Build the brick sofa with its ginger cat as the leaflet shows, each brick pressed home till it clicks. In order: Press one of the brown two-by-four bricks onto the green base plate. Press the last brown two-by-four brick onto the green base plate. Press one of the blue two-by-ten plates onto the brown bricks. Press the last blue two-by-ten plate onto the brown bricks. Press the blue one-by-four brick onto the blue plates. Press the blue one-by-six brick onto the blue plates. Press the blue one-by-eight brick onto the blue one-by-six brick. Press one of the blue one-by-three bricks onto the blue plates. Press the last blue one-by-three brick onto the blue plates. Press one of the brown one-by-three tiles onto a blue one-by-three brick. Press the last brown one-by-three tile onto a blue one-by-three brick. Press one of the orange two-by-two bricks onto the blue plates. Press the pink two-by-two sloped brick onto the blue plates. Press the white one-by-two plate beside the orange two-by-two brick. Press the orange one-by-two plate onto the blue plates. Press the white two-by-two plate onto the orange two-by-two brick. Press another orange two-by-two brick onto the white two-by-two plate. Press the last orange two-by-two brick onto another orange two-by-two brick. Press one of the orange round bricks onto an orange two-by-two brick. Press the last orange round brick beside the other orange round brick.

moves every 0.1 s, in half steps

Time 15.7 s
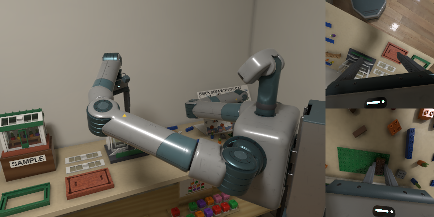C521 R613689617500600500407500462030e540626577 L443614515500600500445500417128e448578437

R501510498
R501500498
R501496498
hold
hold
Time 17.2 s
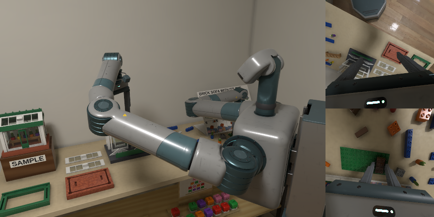C521 R614685618500600500408500462039e540624578 L443614516500600500445500417128e448578436

R568438501500514500500
R601442504500520500500
R613450505500522500500
R619456505500522500500
R620460503500524500500
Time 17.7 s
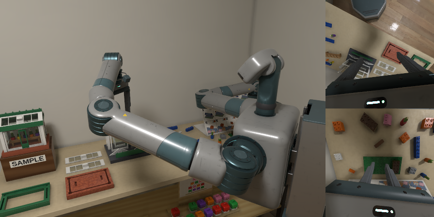C521 R637673619500600499403500477039e556616591 L443614516500600500445500417128e449578436

R619464498502524501500
R614470495502522501500
R595482496500518500500
R570490495501514498500
R540496497501508498500
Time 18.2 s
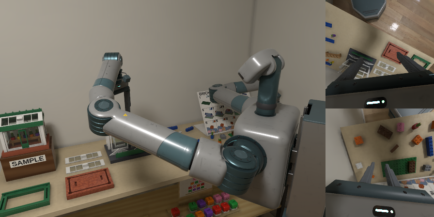C521 R658669619499600500400499491039e576612601 L443614516500600500445500417128e448578436

hold
hold
hold
hold
B501501500
B505506493
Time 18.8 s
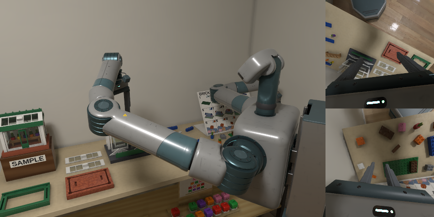C521 R659669619500600500400500492039e578612602 L443614516500600500445500417128e448578436

B514515481
B524525469
B533534459
B539540451
B541542447
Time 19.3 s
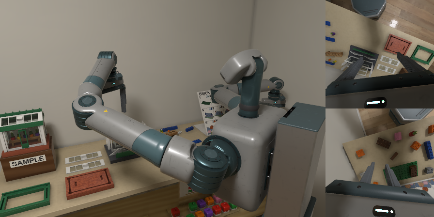C521 R661669605500600500400500505039e578612598 L433615530500600500435500424128e429578451

B541541448
B538538451
B532533458
B523525469
B514515482
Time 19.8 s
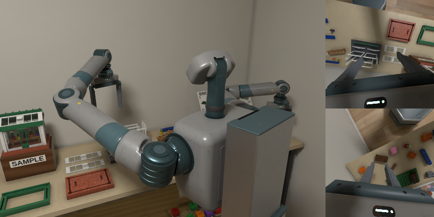C521 R662669588500600500402500520039e579612594 L424615550500600500424500436128e407578473

hold
hold
hold
hold
hold
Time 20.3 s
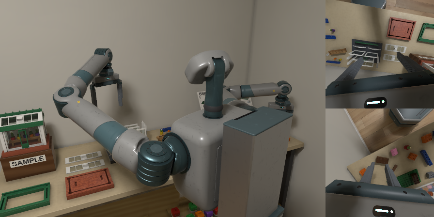C521 R662669586500600500403500522039e579612594 L425614552500600500422500437128e406578475

hold
hold
hold
R494508500500498500540 L501498496
R485518502500496500540
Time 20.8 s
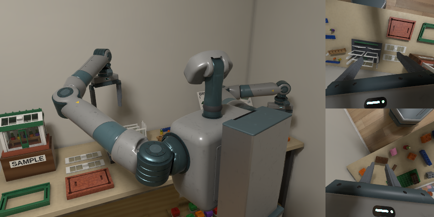C521 R661669586500600500402500522054e578612594 L424614552500600500422500437128e406578475

R485540502500498500530
R494556498
R501562496
R503552497
R501534496
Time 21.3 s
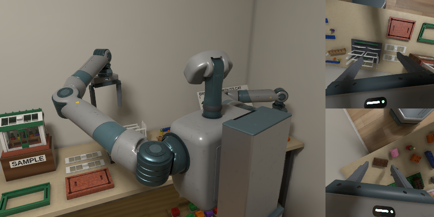C521 R660681586500600499402500521084e576618593 L424615552500600500422500437128e406578475

R499518498
R499506498
hold
R501498496
hold
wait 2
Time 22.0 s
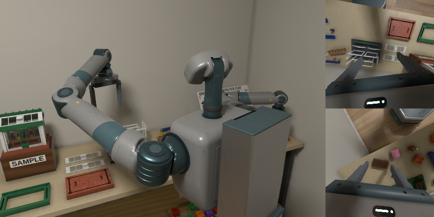C521 R660683586500600500402500521084e576620593 L424615552500600500422500437128e406578475

R500484500502504501500
R501472502502506501500
R499470498500506500500
R496482493500504500500
R496502493
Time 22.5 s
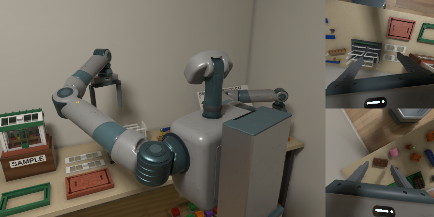C521 R660680586500600500403500525084e576617593 L424615552500600500422500437128e406578475

R497518495
R499522498
R499516498
hold
hold
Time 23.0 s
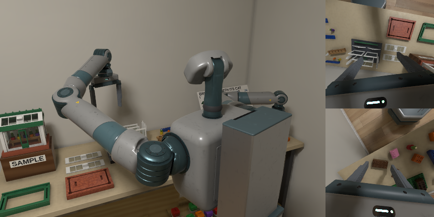C521 R659683586500600500403500525084e576619593 L424615552500600500422500437128e406578475

hold
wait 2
R501512498
R501524498500502500500
R499532498
R499528498
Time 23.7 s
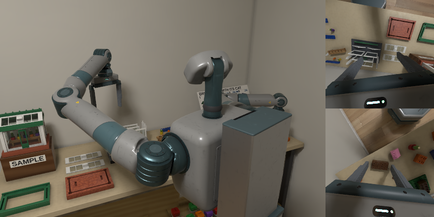C521 R659688586500600500403500526084e576621593 L424615552500600500422500437128e406578475

R499520498
R501514498
hold
hold
hold
R499498498500500500460
